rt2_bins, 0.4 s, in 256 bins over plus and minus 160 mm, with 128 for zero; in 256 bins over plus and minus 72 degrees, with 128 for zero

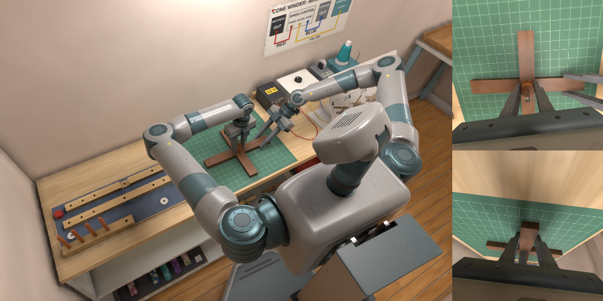R 558 -126 20, -3 64 -76, -100 -4 0, 39. L 553 -12 37, 0 0 -100, 16 -99 0, 34. Base. Camera -155 410 1101, 54 -27 -80, -42 -90 3

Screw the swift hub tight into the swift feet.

0 128 128 128 128 128 128 189 128 128 128 128 128 55 190 128 128 128
